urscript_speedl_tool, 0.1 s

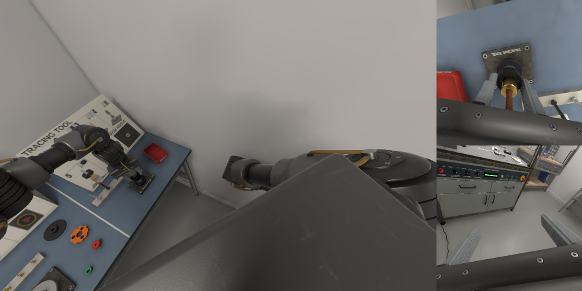R 402 654 -73, 39 36 -85, -67 -51 -53, 110. L -405 654 301, 0 100 0, -75 0 -66, 43. Camera 732, 0 81 59, 100 0 0

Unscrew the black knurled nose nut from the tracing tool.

speedl(in_tool([0.000, 0.000, 0.000, 0.00, 0.00, 0.00]), a=5) # right
rq_move(0) # right
speedl(in_tool([0.000, 0.000, 0.000, 0.00, 0.00, 0.00]), a=5) # left
rq_move(131) # left
